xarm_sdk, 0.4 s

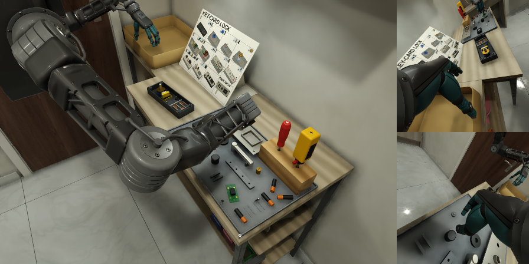R 392 -350 91, -1 0 -100, -39 92 0, 17, tips 15 25 124, 15 70 125, 7 43 74, -10 40 66. L 474 336 153, 0 -1 -100, -42 91 -1, 96, tips 15 12 123, 21 -106 124, 4 -106 125, -13 -107 122. Base. Camera 33 -870 783, 37 60 -71, 85 -53 -1
right.set_servo_cartesian([392.0, -350.1, 91.4, 179.9, -0.6, -157.3])
right.set_gripper_position(150)
right.move_thumb(14.6, 24.6, 124.2)
right.move_index(15.1, 69.8, 125.2)
right.move_middle(6.5, 43.3, 74.0)
right.move_ring(-9.8, 40.1, 65.6)
left.set_servo_cartesian([473.5, 335.6, 153.1, -179.5, 0.0, -155.0])
left.set_gripper_position(850)
left.move_thumb(15.1, 12.0, 123.1)
left.move_index(21.1, -105.7, 124.2)
left.move_middle(4.0, -106.2, 125.3)
left.move_ring(-12.5, -106.9, 121.5)
base.move(0.0, 0.0, 0.0)

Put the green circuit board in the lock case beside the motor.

right.set_servo_cartesian([385.5, -420.6, 83.0, 180.0, -1.0, -138.9])
right.move_thumb(14.8, 24.7, 124.2)
right.move_index(15.0, 69.0, 125.1)
right.move_middle(5.7, 43.4, 74.3)
right.move_ring(-9.9, 40.6, 65.0)
left.set_servo_cartesian([473.5, 335.3, 152.9, -179.5, -0.1, -155.0])
base.move(-0.1, 0.0, 0.0)
